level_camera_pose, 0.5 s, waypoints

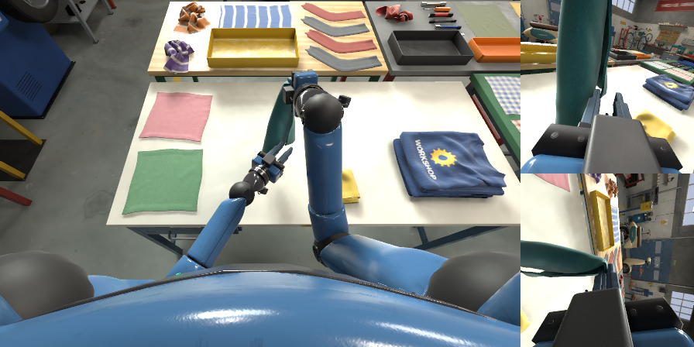R 89 441 511, -12 44 89, -6 -90 43, 3. L 83 661 448, 61 10 78, 79 0 -61, 26. Base. Head 0 62. Camera 1662, 0 88 47, 100 0 0
R522610378488544589494410543003 L521665362561510578579500439026 B500500500 E500500

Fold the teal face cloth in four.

R522610378488544589493410543000 L521665364561511578579500439026
